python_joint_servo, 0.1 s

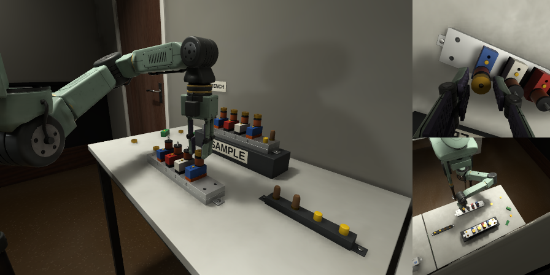R joints -43 111 72 119 63 94 -102, 583 -144 968, 0 0 -100, -37 93 0, 33. Torso joints 615. Base. Camera 249 -551 1175, 63 71 -32, 75 -66 1
arm.servo_j([-0.756, 1.930, 1.261, 2.085, 1.108, 1.645, -1.786])
arm.gripper.move(0.033)
torso.move(0.615)
base.move(0.000, 0.000, 0.000)

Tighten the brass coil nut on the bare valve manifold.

arm.servo_j([-0.759, 1.942, 1.267, 2.085, 1.102, 1.634, -2.297])
